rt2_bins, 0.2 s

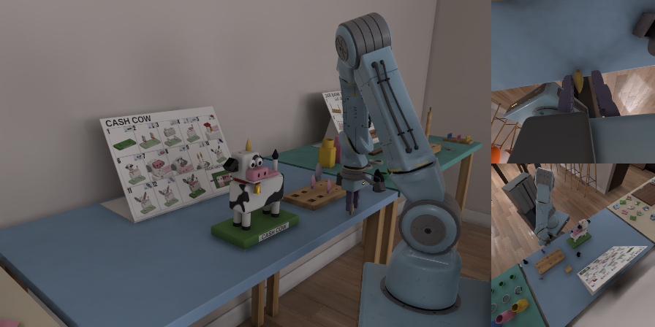R 236 -257 28, 0 0 -100, -41 -91 0, 26. Base. Camera 191 893 461, 29 -92 -27, -95 -31 2

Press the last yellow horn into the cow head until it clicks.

0 128 127 127 128 128 128 164 128 128 128
